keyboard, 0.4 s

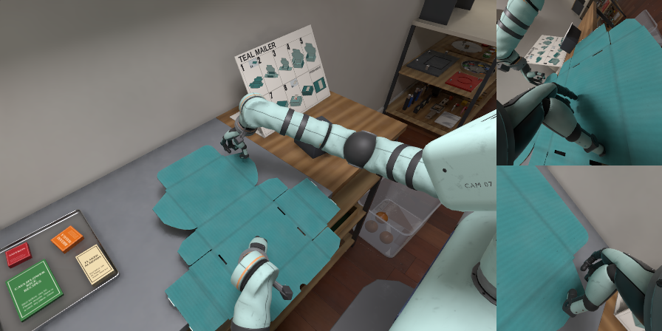R -40 652 738, 13 99 -11, -74 17 65, 26, tips 13 13 90, 14 65 91, 5 36 63. L 12 713 416, -17 97 20, -20 16 -97, 62, tips 13 12 103, 13 -89 103, 5 -37 63. Base. Camera 1575, 0 68 73, 100 0 0

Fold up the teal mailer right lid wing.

R> x1 L> x17 thumb 0 -1 0 index 0 7 1
